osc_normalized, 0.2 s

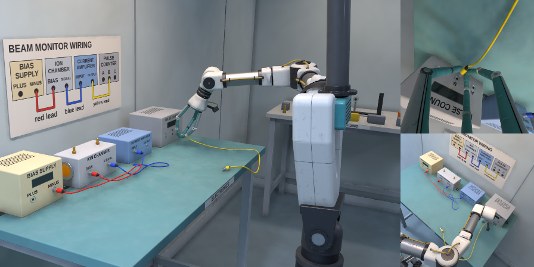R 690 -553 42, 44 4 -90, -8 100 0, 6, tips 0 -20 198, 1 2 198, -6 1 200. Base. Camera -110 1046 525, 39 -88 -26, -91 -42 4

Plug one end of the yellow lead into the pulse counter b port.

[0.000, 0.000, 0.000, 0.000, 0.000, 0.000, 0.75, 0.000, 0.000, 0.000, 0.000, 0.000, 0.000, 0.000, 0.000, 0.000, 0.000, 0.000, 0.000]
